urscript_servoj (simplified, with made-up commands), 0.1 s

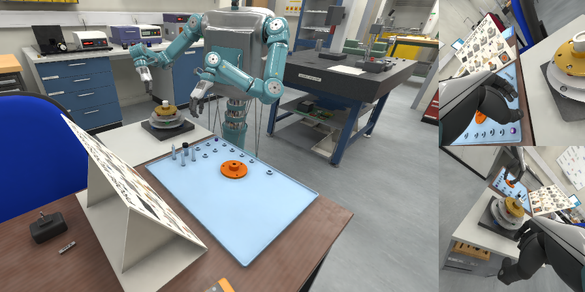R joints 26 43 -11 110 70 -82 -32, 461 -260 114, 0 1 -100, 53 85 0, 30, tips 16 16 107, 16 78 108, 6 44 74. L joints 47 20 -53 115 10 -104 64, 493 97 120, 0 0 -100, -98 -18 0, 27, tips 15 -26 125, 23 -68 125, 7 -68 125. Torso joints 267. Base. Camera 1172 682 514, -70 -48 -53, -58 81 3
right: servoj([0.4501, 0.7492, -0.1879, 1.9218, 1.2160, -1.4264, -0.5615])
right: rq_move(177)
right: set_thumb([0.016, 0.016, 0.107])
right: set_index([0.016, 0.078, 0.108])
right: set_middle([0.006, 0.044, 0.074])
left: servoj([0.8283, 0.3566, -0.9303, 2.0091, 0.1763, -1.8205, 1.1244])
left: rq_move(183)
left: set_thumb([0.015, -0.026, 0.125])
left: set_index([0.023, -0.068, 0.125])
left: set_middle([0.007, -0.068, 0.125])
set_torso([0.267])
set_base([0.000, 0.000, 0.0000])

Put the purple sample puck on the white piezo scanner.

right: rq_move(176)
left: servoj([0.7947, 0.3514, -0.9239, 1.9920, 0.1154, -1.8582, 1.2021])
left: rq_move(182)
left: set_thumb([0.015, -0.025, 0.125])
left: set_index([0.024, -0.067, 0.126])
